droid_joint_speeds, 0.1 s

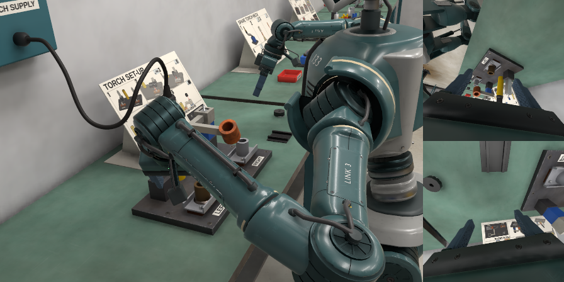R joints 121 91 -117 124 -91 72 -158, 397 -357 1015, 35 17 -92, -22 97 10, 88. L joints 134 108 -114 126 117 -88 -47, 303 338 1065, 18 -55 -82, 95 31 0, 89. Torso joints 410. Base. Camera -48 914 1460, 41 -81 -42, -91 -42 -7

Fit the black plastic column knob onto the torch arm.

[-0.15, 0.07, 0.02, -0.32, -0.03, 0.26, 0.24, 0.22, 0.00, 0.00, 0.00, 0.00, 0.00, 0.00, -0.01, 0.19, 0.000, 0.000, 0.000, 0.00]
